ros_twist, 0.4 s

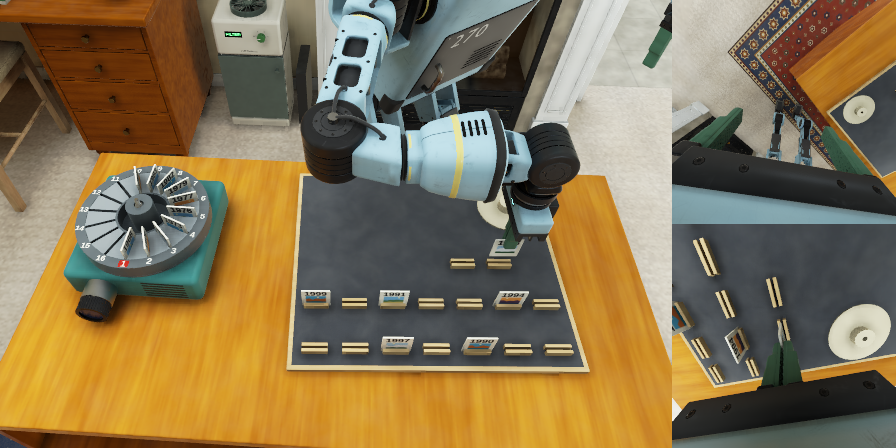R 479 -264 93, 1 0 -100, -83 56 0, 2. L 407 145 284, 0 0 -100, 0 -100 0, 110. Base. Camera 736 -804 818, -50 34 -80, 56 83 0

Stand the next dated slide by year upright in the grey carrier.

right_twist: {linear: {x: -0.047, y: -0.050, z: 0.141}, angular: {x: 0.01, y: 0.01, z: -0.08}}
right_gripper: {position: 0.000}
left_twist: {linear: {x: 0.000, y: 0.000, z: 0.000}, angular: {x: 0.00, y: 0.00, z: 0.00}}
left_gripper: {position: 0.110}
cmd_vel: {linear: {x: 0.000, y: 0.000}, angular: {z: 0.000}}
